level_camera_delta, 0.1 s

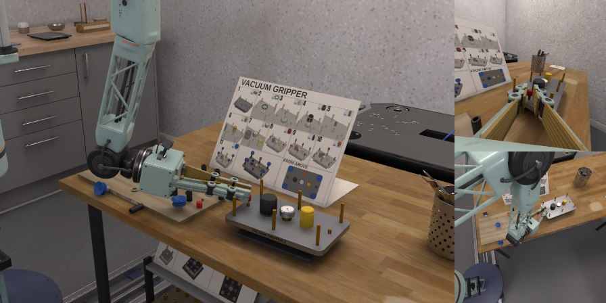R 34 563 1136, 97 23 -12, -12 1 -99, 15. Base. Camera 650, 0 37 93, 100 0 0

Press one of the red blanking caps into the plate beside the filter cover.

R500501500500500500493 B500500500
